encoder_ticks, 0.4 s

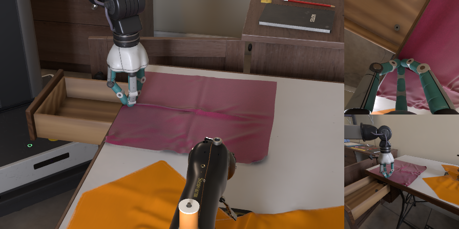R joints -2 197 198 0 -90 -43, 885 23 776, 1 0 -100, 71 71 1, 1, tips 0 -11 147, 7 3 147, -7 2 147. Torso joints 541. Camera 1883 -503 1458, -71 46 -54, 54 84 0
2031,197,198,2049,1027,1554,1,0,-11,147,7,3,147,-7,2,147,541

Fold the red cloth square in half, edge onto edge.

2031,197,198,2048,1027,1554,0,0,-4,144,1,0,143,1,-1,142,546
